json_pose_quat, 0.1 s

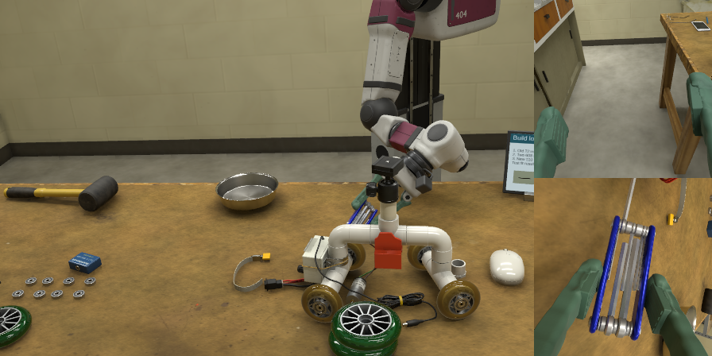R 291 -527 56, -25 -77 -59, -58 -37 73, 36. L 436 475 228, 71 -68 -22, -64 -74 21, 100. Camera 1127 -1280 669, -77 48 -42, 56 82 -9
{"right": {"position": [0.291, -0.527, 0.056], "rotation": [0.453, 0.827, -0.333, 0.029], "gripper": 0.036}, "left": {"position": [0.436, 0.475, 0.228], "rotation": [0.294, 0.750, -0.212, 0.553], "gripper": 0.100}}

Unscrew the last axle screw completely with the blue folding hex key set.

{"right": {"position": [0.293, -0.525, 0.055], "rotation": [0.509, 0.808, -0.297, -0.013], "gripper": 0.000}}
